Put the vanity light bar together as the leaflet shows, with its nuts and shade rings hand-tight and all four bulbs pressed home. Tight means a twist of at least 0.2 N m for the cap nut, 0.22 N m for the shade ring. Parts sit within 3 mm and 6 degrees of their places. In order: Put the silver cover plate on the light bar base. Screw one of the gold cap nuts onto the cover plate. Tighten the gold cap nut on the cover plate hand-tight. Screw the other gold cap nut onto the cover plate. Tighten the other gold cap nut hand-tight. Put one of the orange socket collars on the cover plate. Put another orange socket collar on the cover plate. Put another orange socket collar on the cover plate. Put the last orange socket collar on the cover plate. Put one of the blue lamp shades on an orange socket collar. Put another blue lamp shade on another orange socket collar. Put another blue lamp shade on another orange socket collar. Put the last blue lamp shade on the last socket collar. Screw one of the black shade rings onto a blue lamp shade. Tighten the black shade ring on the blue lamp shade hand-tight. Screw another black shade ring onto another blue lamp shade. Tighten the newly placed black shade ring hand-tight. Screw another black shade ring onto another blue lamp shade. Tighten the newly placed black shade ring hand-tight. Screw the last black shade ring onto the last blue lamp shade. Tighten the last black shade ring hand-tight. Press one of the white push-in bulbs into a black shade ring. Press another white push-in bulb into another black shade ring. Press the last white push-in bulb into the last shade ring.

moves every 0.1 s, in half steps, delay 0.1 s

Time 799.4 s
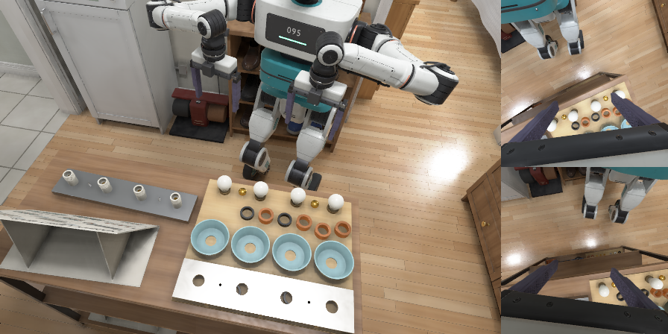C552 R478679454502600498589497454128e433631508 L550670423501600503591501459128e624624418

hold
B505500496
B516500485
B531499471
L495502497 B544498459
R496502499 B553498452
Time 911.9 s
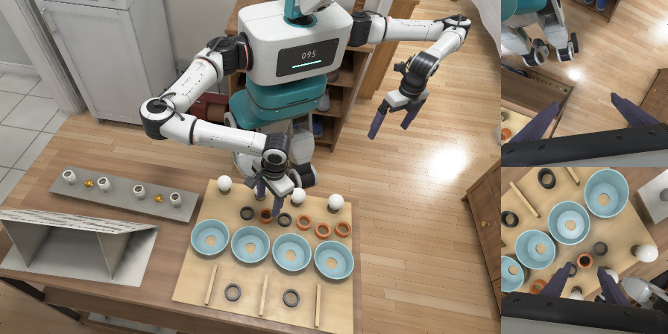C552 R524713376499600503443497582064e450639396 L624695443498600503591501542128e674633501

hold
R500500500500500500503
hold
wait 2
R498500499500500500494
hold
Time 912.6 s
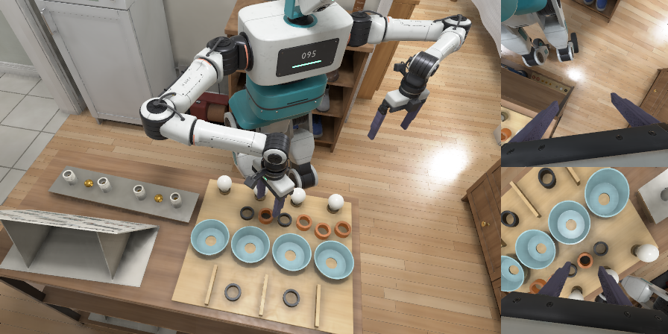C552 R524713376499600503443497582067e450639396 L624695443498600503591501542128e674633501

R500500500
R500500500500500500504
hold
hold
R500518500
R499540502
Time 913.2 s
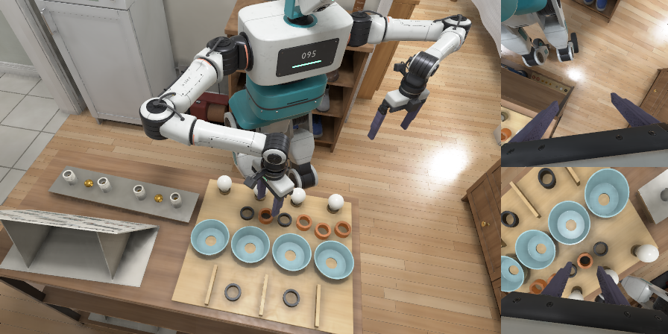C552 R524713376499600503443497582061e450640396 L624695443498600503591501542128e674633501

R498560501
R498568499
R500556500
R500540500
R500524500
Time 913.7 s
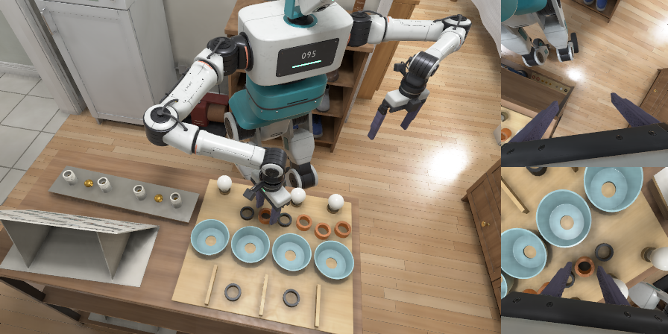C552 R524729376499600503443497582061e451646396 L624695443498600503591501542128e674633501

R499514502500500500460
R500508500500500500460
R500504500498500499460
R500500500498500499460
R500500500500500500490
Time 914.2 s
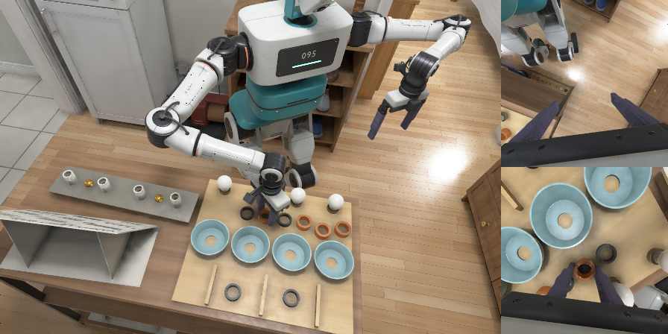C552 R524732376499600502443497582048e451647396 L624695443498600503591501542128e674633501

R500500500502500501490
R500500500500500500490
hold
hold
hold
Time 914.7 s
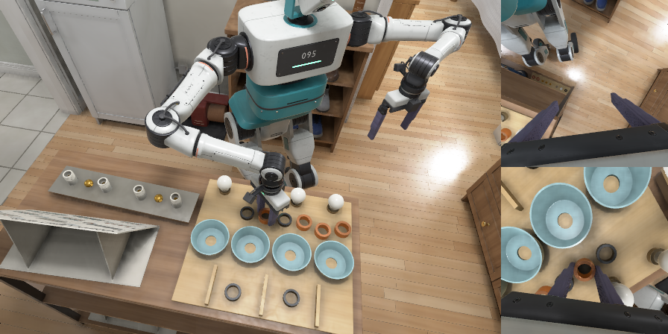C552 R524732376499600502443497582048e451647396 L624695443498600503591501542128e674633501

hold
R498476501500498500500
R489452503e484476506
R463438507500494500500e464468518
R435436510502490501500
R414446513502486501500
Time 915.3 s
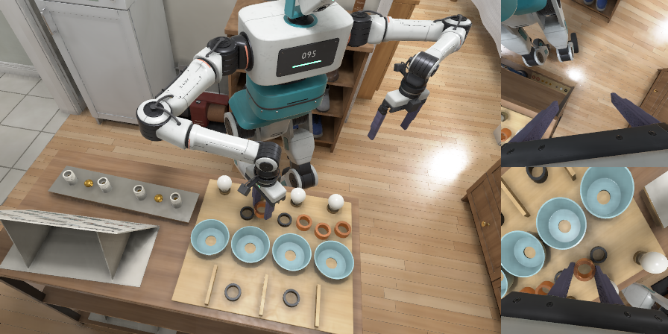C552 R516719378499600502439498579048e442641401 L624695443498600503591501542128e674634501

R403458514502484501500
R399470515500484500500
R395480516499484502500
R395486516501484502500
R397488515502484501500
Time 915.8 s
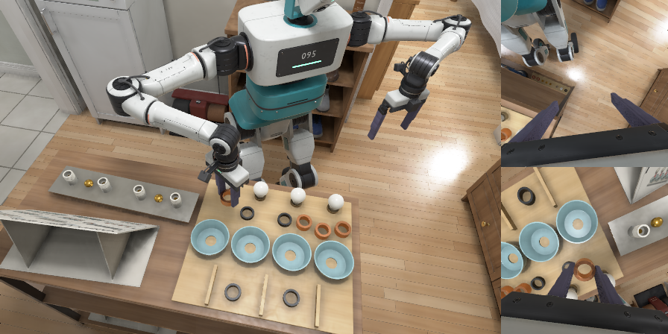C552 R488712382499600502427498569048e421639422 L624695443498600503591501542128e674634501

R397490515500482500500
R395492516499482502500
R393492516501484502500
R395494516501484502500
R395500516500482500500e481510582 Le500498500
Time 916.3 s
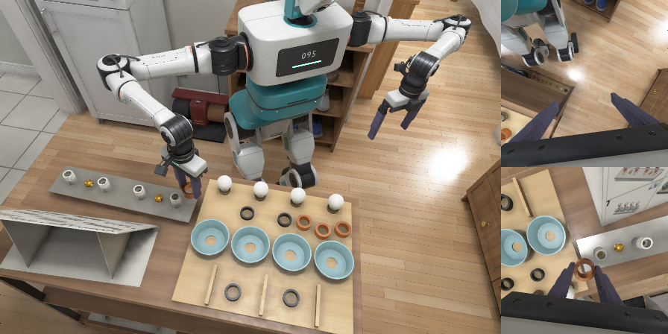C552 R459709387499600502417498556048e410640447 L624695443498600503591501542128e674634501

R393502516500482500500
R394502518499484502500
R394500520499484502500
R394498518499482502500e499506551
R395500516499482502500e501508537
